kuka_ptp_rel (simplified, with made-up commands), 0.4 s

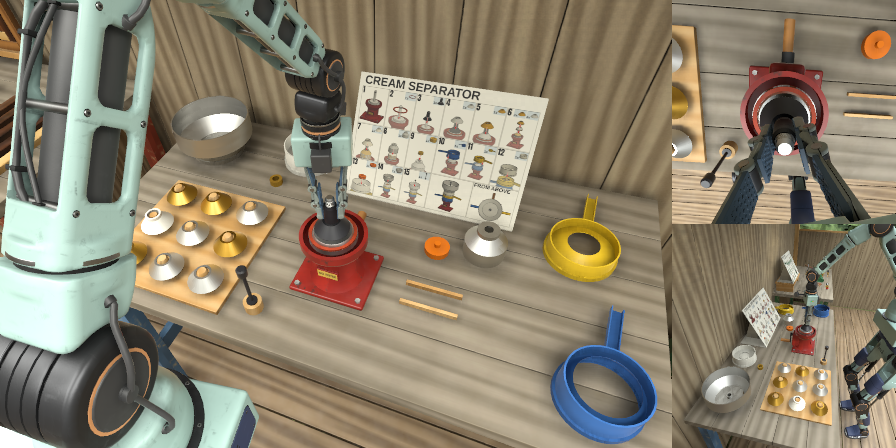R joints 5 35 -9 106 8 40 -28, 503 -97 200, 0 0 -100, 18 -98 0, 25. Torso joints 408. Base. Camera -82 -286 815, 65 20 -73, 23 -97 -7

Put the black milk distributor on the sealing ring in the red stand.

PTP_REL {A1 0.11, A2 0.79, A3 0.17, A4 0.04, A5 0.14, A6 -0.83, A7 -0.08}
GRIP(12.7)
